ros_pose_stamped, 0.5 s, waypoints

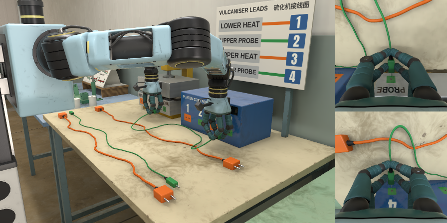R 514 -283 53, 0 0 -100, 0 100 0, 0, tips 19 -6 128, 19 4 128, -19 13 131, -19 -13 131. L 518 113 53, 0 0 -100, 0 100 0, 0, tips 19 4 132, 19 -6 132, -19 -12 131, -19 13 130. Base. Camera -110 -878 375, 56 78 -27, 81 -59 -1
right_pose: {position: {x: 0.5144, y: -0.2826, z: 0.0527}, orientation: {x: -0.001, y: -1.000, z: -0.002, w: 0.002}}
right_gripper: {position: 0.0000}
right_thumb: {thumb_x: 0.0187, thumb_y: -0.0060, thumb_z: 0.1285}
right_index: {index_x: 0.0186, index_y: 0.0039, index_z: 0.1278}
right_middle: {middle_x: -0.0186, middle_y: 0.0125, middle_z: 0.1312}
right_ring: {ring_x: -0.0186, ring_y: -0.0130, ring_z: 0.1315}
left_pose: {position: {x: 0.5177, y: 0.1130, z: 0.0532}, orientation: {x: -0.001, y: 1.000, z: -0.001, w: 0.001}}
left_gripper: {position: 0.0000}
left_thumb: {thumb_x: 0.0188, thumb_y: 0.0040, thumb_z: 0.1317}
left_index: {index_x: 0.0186, index_y: -0.0058, index_z: 0.1319}
left_middle: {middle_x: -0.0186, middle_y: -0.0122, middle_z: 0.1305}
left_ring: {ring_x: -0.0186, ring_y: 0.0135, ring_z: 0.1304}
base: {forward: 0.0000, left: 0.0000, turn_left: 0.000}

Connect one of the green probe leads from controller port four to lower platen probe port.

right_pose: {position: {x: 0.5253, y: -0.2798, z: 0.0539}, orientation: {x: -0.001, y: -1.000, z: -0.002, w: 0.002}}
right_thumb: {thumb_x: 0.0187, thumb_y: 0.0100, thumb_z: 0.1195}
right_index: {index_x: 0.0186, index_y: -0.0202, index_z: 0.1115}
right_middle: {middle_x: -0.0186, middle_y: -0.0224, middle_z: 0.1092}
right_ring: {ring_x: -0.0186, ring_y: 0.0216, ring_z: 0.1100}
left_pose: {position: {x: 0.5266, y: 0.1126, z: 0.0543}, orientation: {x: 0.011, y: 1.000, z: 0.000, w: 0.000}}
left_thumb: {thumb_x: 0.0185, thumb_y: -0.0194, thumb_z: 0.1174}
left_index: {index_x: 0.0186, index_y: 0.0265, index_z: 0.1092}
left_middle: {middle_x: -0.0186, middle_y: 0.0186, middle_z: 0.1125}
left_ring: {ring_x: -0.0186, ring_y: -0.0169, ring_z: 0.1125}
base: {forward: -0.0002, left: -0.0001, turn_left: 0.000}
